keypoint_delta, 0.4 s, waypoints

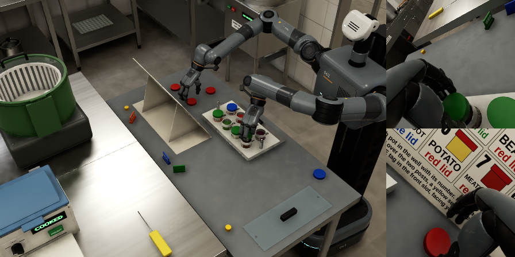R -48 1301 1626, 0 100 0, -76 0 -65, 66, tips 16 6 124, 27 88 125, 6 88 125, -13 40 67. L 193 1252 1299, -1 100 0, 44 0 90, 44, tips 16 -15 124, 26 -76 125, 6 -76 124, -13 -42 57. Base. Camera 1349, -2 68 73, 100 3 0

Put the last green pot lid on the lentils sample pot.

R500500499503500504497500498t500500500i500500500m500500500r500500500 L501514501494499487507499514t501488499i500506499m500505499r500501500 B500500500
